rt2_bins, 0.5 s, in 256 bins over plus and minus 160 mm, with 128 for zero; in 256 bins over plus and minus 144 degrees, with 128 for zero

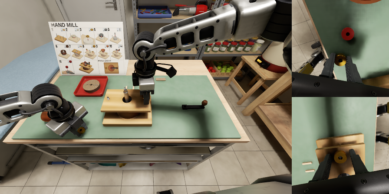R 420 -52 120, 0 0 -100, -100 5 0, 44. L 356 226 27, 0 0 -100, 79 -61 0, 25. Base. Head -8 49. Camera 117 -11 472, 65 -9 -76, -14 -99 0

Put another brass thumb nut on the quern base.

0 128 124 148 128 128 136 154 134 119 161 128 128 131 215 128 128 128 128 128
